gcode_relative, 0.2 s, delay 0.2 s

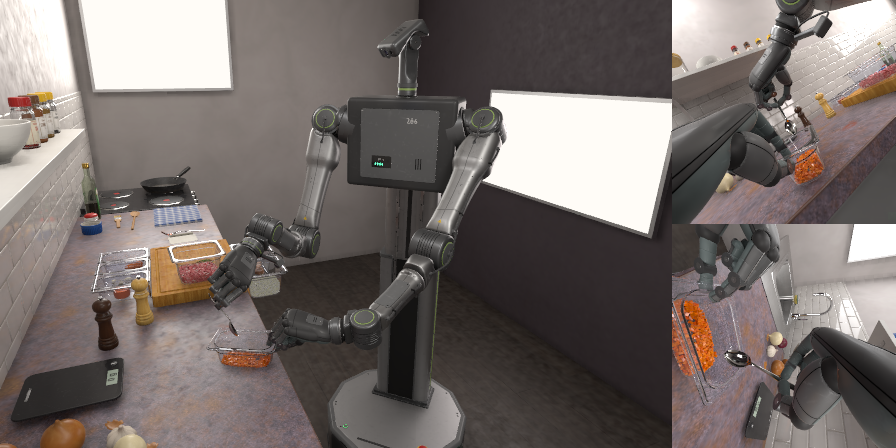R 757 -291 162, 48 -56 -67, 80 59 8, 0, tips 21 44 128, 22 63 130, 8 53 77, -12 51 68, -26 49 62. L 718 -143 63, 17 -69 -71, -24 67 -71, 0, tips 19 -45 148, 20 -65 149, 7 -53 74, -12 -51 67, -26 -50 60. Camera 1582 399 722, -87 -37 -32, -39 92 0

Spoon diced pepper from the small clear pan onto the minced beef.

T1 G91 G1 X-1.1 Y-21.2 Z-6.2 A6.4 B3.8 C-2.0 S0.0
